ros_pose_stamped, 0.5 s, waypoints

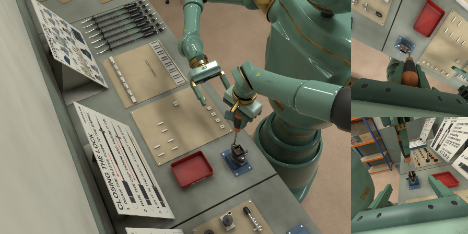R 378 -83 992, 1 93 -36, 100 -1 1, 95. L 383 59 1028, 0 0 -100, 27 -96 0, 29. Base. Camera 793 515 1919, -22 -52 -82, -89 45 -5
right_pose: {position: {x: 0.3785, y: -0.0829, z: 0.9918}, orientation: {x: -0.582, y: -0.582, z: -0.407, w: 0.396}}
right_gripper: {position: 0.0953}
left_pose: {position: {x: 0.3834, y: 0.0592, z: 1.0284}, orientation: {x: 0.991, y: 0.136, z: 0.002, w: 0.001}}
left_gripper: {position: 0.0288}
base: {forward: 0.0000, left: 0.0000, turn_left: 0.000}

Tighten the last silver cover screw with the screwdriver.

right_pose: {position: {x: 0.3790, y: -0.0825, z: 0.9917}, orientation: {x: -0.582, y: -0.582, z: -0.406, w: 0.396}}
left_pose: {position: {x: 0.3840, y: 0.0596, z: 1.0260}, orientation: {x: 0.903, y: -0.430, z: 0.001, w: 0.001}}
left_gripper: {position: 0.0000}
